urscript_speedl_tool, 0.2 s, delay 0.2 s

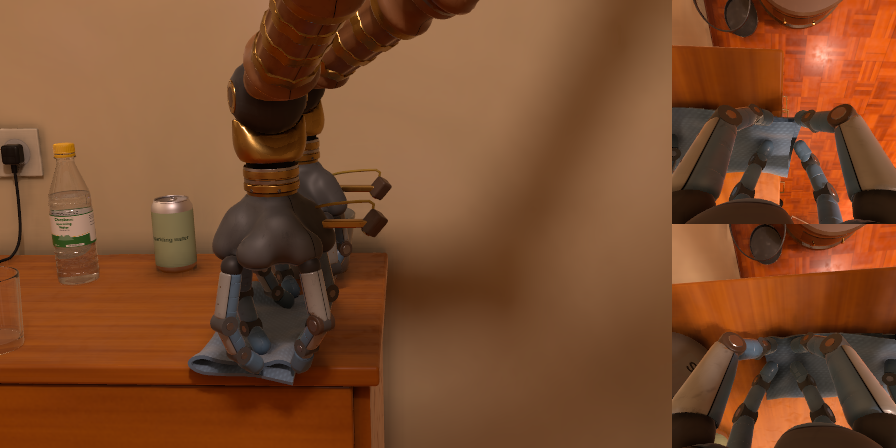R -56 344 1007, 0 100 0, -81 0 -59, 34, tips 0 -27 179, 27 0 179, 0 26 179, -27 0 179. L -74 344 814, 0 100 0, 67 0 -74, 50, tips 0 34 179, 35 0 178, 0 -35 179, -35 0 179. Camera 369, -1 24 97, 100 3 0

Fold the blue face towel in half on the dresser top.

speedl(in_tool([-0.008, 0.009, -0.017, 0.02, 0.01, -0.06]), a=5) # right
rq_move(210) # right
set_thumb([0.000, 0.000, 0.000]) # right
set_index([0.000, 0.000, 0.000]) # right
set_middle([0.000, 0.000, 0.000]) # right
set_ring([0.000, 0.000, 0.000]) # right
speedl(in_tool([0.000, 0.002, -0.022, 0.00, 0.00, -0.05]), a=5) # left
rq_move(191) # left
set_thumb([0.000, 0.000, 0.000]) # left
set_index([0.000, 0.000, 0.000]) # left
set_middle([0.000, 0.000, 0.000]) # left
set_ring([0.000, 0.000, 0.000]) # left
